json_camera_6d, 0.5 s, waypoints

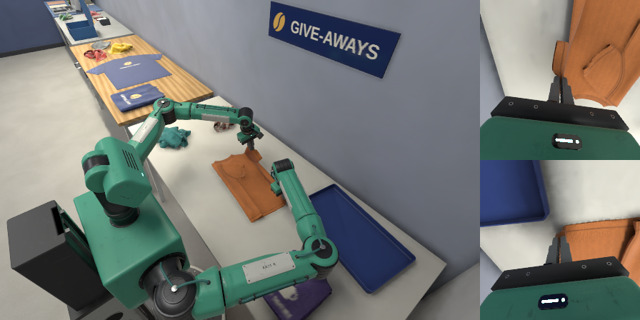R 208 169 1135, 17 65 74, -85 48 -23, 4. L 60 -65 1285, 17 65 74, -85 48 -23, 3. Base. Camera 950, 0 -73 -69
{"right": {"position": [0.208, 0.169, 1.135], "rotation": [0.504, 0.593, -0.628, -0.847, 0.481, -0.225], "gripper": 0.004}, "left": {"position": [0.060, -0.065, 1.285], "rotation": [0.503, 0.591, -0.631, -0.848, 0.480, -0.226], "gripper": 0.003}, "base": [0.000, 0.000, 0.000]}

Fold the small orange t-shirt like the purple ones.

{"right": {"position": [0.190, 0.176, 1.128], "rotation": [0.503, 0.597, -0.625, -0.805, 0.587, -0.087], "gripper": 0.004}, "left": {"position": [0.005, -0.038, 1.266], "rotation": [0.503, 0.590, -0.631, -0.804, 0.587, -0.093], "gripper": 0.004}, "base": [0.000, -0.001, 0.000]}
